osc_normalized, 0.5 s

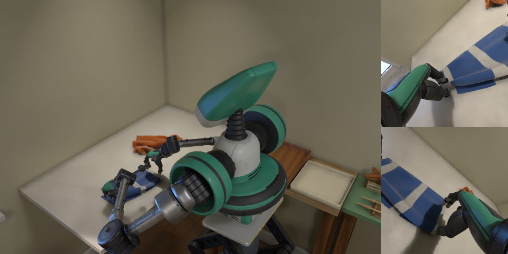R 507 -72 55, 7 -1 -100, 100 -2 7, 58, tips 15 11 124, 24 83 126, 6 83 125, -10 40 66, -22 39 60. L 523 158 27, 4 0 -100, -100 5 -4, 3, tips 15 -37 126, 23 -54 126, 7 -56 126, -10 -43 56, -22 -41 51. Base. Camera -424 848 1072, 52 -68 -51, -79 -61 0

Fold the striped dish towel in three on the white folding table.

[-0.093, -0.015, -0.137, 0.005, 0.013, -0.014, -0.19, 0.000, 0.000, 0.000, 0.000, 0.000, 0.000, 0.000, 0.000, 0.000, 0.000, 0.000, 0.000, 0.000, 0.000, 0.000, 0.000, 0.000, 0.000, 0.000, 0.000, 0.000, 1.00, 0.000, 0.000, 0.000, 0.000, 0.000, 0.000, 0.000, 0.000, 0.000, 0.000, 0.000, 0.000, 0.000, 0.000, 0.000, 0.000, 0.000, 0.000]
